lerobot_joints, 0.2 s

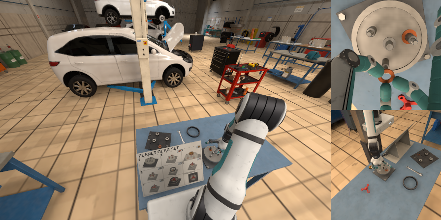R joints 47 32 115 0 32 27, 382 -346 97, 0 0 -100, 28 -96 0, 20, tips 0 -18 133, 104 -34 137, 11 15 133, -10 14 133, -98 -32 140. Torso joints 805. Base. Camera 25 165 883, 76 -18 -63, -23 -97 0
{"j1.pos": 47.1, "j2.pos": 32.4, "j3.pos": 115.3, "j4.pos": -0.1, "j5.pos": 32.3, "j6.pos": 26.6, "grip.pos": 12, "thumb_x.pos": 0.0, "thumb_y.pos": -17.9, "thumb_z.pos": 133.1, "index_x.pos": 104.3, "index_y.pos": -34.0, "index_z.pos": 136.7, "middle_x.pos": 10.9, "middle_y.pos": 14.5, "middle_z.pos": 133.2, "ring_x.pos": -10.3, "ring_y.pos": 13.7, "ring_z.pos": 132.9, "little_x.pos": -98.1, "little_y.pos": -32.3, "little_z.pos": 139.9, "t1.pos": 805.0, "forward.pos": 0.0, "left.pos": 0.0, "turn_left.pos": 0.0}

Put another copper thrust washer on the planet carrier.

{"j1.pos": 47.2, "j2.pos": 33.7, "j3.pos": 115.2, "j4.pos": -0.1, "j5.pos": 31.1, "j6.pos": 26.5, "grip.pos": 3, "thumb_x.pos": 0.0, "thumb_y.pos": -14.7, "thumb_z.pos": 130.8, "index_x.pos": 104.5, "index_y.pos": -34.2, "index_z.pos": 136.8, "middle_x.pos": 8.6, "middle_y.pos": 12.0, "middle_z.pos": 131.1, "ring_x.pos": -9.7, "ring_y.pos": 12.0, "ring_z.pos": 131.7, "little_x.pos": -98.0, "little_y.pos": -32.4, "little_z.pos": 140.0, "t1.pos": 805.0, "forward.pos": -0.1, "left.pos": 0.0, "turn_left.pos": 0.0}
